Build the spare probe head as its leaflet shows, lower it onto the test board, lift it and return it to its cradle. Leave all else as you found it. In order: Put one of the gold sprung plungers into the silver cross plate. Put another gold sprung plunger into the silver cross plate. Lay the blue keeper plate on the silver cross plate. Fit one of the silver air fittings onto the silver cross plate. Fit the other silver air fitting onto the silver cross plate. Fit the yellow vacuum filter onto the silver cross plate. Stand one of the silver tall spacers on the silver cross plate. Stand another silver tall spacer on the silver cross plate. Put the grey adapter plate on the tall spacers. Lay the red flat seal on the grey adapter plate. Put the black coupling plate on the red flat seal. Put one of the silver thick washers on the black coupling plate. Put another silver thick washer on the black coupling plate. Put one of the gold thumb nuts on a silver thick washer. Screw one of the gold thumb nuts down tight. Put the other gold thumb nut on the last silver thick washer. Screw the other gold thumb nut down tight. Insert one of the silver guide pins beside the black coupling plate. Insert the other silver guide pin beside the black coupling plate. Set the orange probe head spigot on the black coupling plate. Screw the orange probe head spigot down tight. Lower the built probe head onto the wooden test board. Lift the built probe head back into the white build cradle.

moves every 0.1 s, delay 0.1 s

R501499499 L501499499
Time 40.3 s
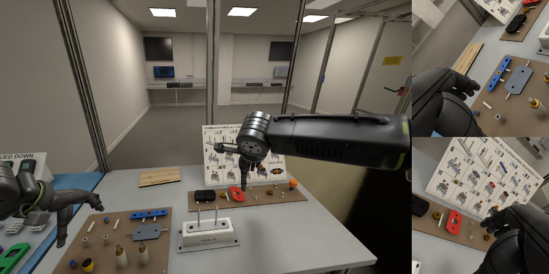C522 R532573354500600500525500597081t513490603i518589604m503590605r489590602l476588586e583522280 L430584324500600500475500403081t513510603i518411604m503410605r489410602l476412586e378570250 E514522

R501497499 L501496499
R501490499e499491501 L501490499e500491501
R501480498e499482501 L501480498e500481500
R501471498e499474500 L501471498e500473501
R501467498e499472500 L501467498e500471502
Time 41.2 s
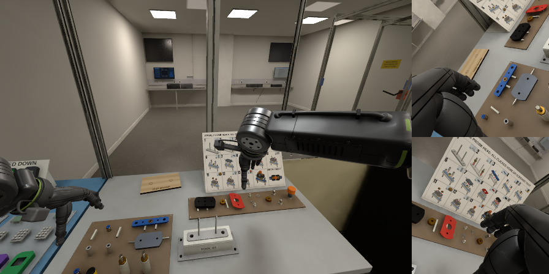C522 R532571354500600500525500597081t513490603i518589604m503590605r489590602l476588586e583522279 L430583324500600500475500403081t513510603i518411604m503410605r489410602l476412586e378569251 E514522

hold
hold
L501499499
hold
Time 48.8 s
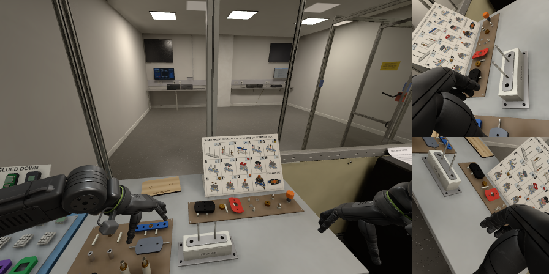C522 R586593315497599486442510581081t513490603i518589604m503590605r489590602l476588586e628545238 L465597331500600499430499429081t513510603i518411604m503410605r489410602l476412586e384557277 E514522

R516518451518478511500e507539435
R510513459518482509500
R505510468516487507500
R502506478512491505500
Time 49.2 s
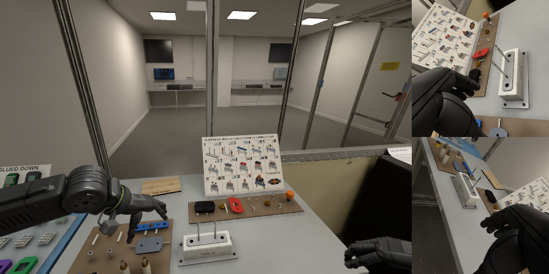C522 R591598300487599505424487564081t513490603i518589604m503590605r489590602l476588586e632558215 L465597332500600499430499429081t513510603i518411604m503410605r489410602l476412586e384557278 E514522

R500503487507495503500
R500501494
hold
hold
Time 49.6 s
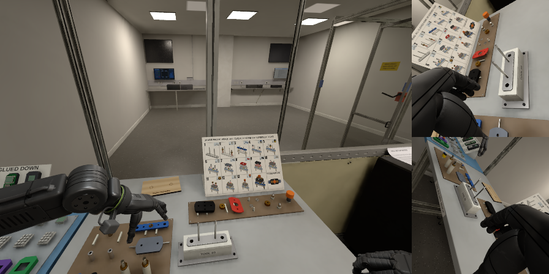C522 R591599296483598512421479558081t513490603i518589604m503590605r489590602l476588586e632563207 L465597332500600499430499429081t513510603i518411604m503410605r489410602l476412586e384557278 E514522

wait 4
R499499498
hold
hold
hold
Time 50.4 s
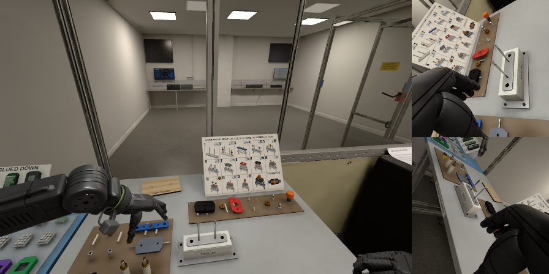C522 R591599296483598512421479558081t513490603i518589604m503590605r489590602l476588586e632563206 L465597332500600499430499429081t513510603i518411604m503410605r489410602l476412586e384557278 E514522

hold
R500499499 B501499503
B503497511
B507495525
B512492539
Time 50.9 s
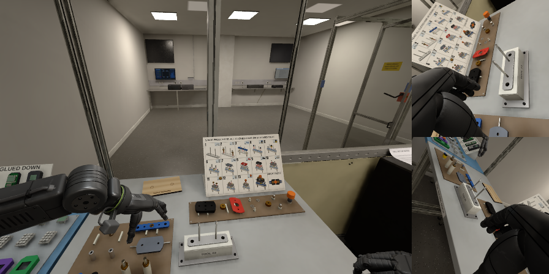C522 R591599296483598512421479558081t513490603i518589604m503590605r489590602l476588586e632563209 L465597332500600499430499429081t513510603i518411604m503410605r489410602l476412586e384557277 E514522

B517489552
B520486563
L501500500 B522485571
B523484576
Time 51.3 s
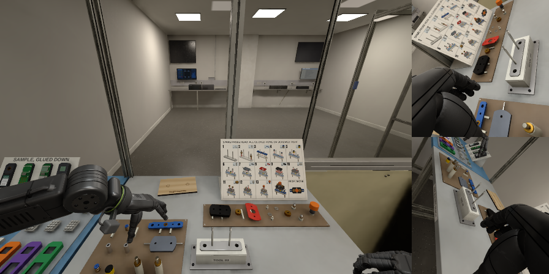C522 R591599296483598512421479558081t513490603i518589604m503590605r489590602l476588586e632563207 L465597332500600499430499429081t513510603i518411604m503410605r489410602l476412586e384557278 E514522

B524483579
B525483579
B524484576
B522485570
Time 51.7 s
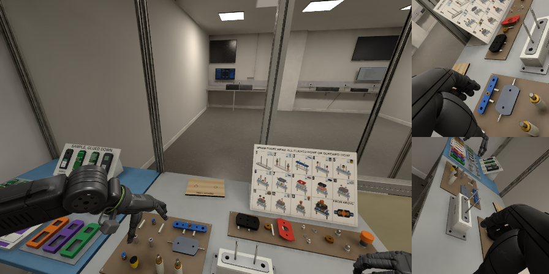C522 R591599296483598512421479558081t513490603i518589604m503590605r489590602l476588586e632563207 L465597332500600499430499429081t513510603i518411604m503410605r489410602l476412586e384557278 E514522

B519487561
B515489550
B511492537
B507495523
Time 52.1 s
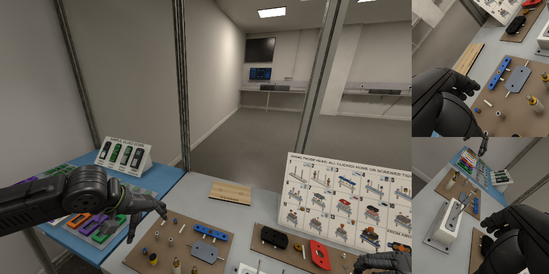C522 R591599296483598512421479558081t513490603i518589604m503590605r489590602l476588586e631563206 L465597331500600499430499429081t513510603i518411604m503410605r489410602l476412586e383557277 E514522

hold
hold
hold
hold
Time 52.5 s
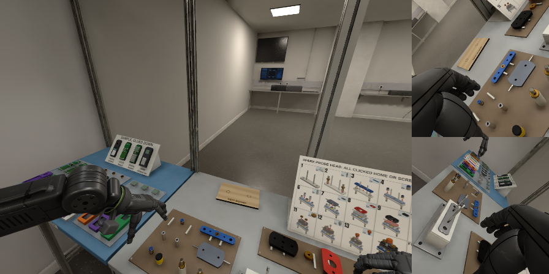C522 R591599296483598512421479558081t513490603i518589604m503590605r489590602l476588586e631563206 L465597331500600499430499429081t513510603i518411604m503410605r489410602l476412586e384557277 E514522

hold
hold
E489512
E467538
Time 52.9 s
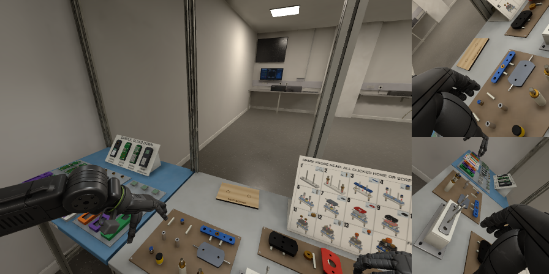C522 R591599296483598512421479558081t513490603i518589604m503590605r489590602l476588586e632563206 L465597332500600499430499429081t513510603i518411604m503410605r489410602l476412586e384557278 E514522

E438571
E415598
E408606
E420592
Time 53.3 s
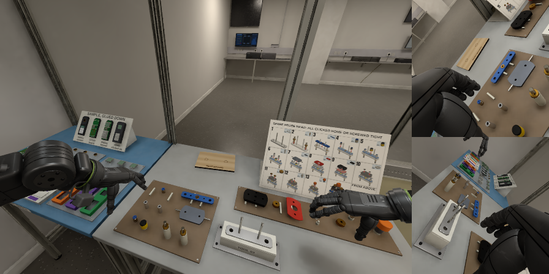C535 R577595312481598509412479542081t513490603i518589604m503590605r489590602l476588586e633558232 L446592323500600499445499417081t513510603i518411604m503410605r489410602l476412586e377553255 E503534

E447561
hold
hold
hold
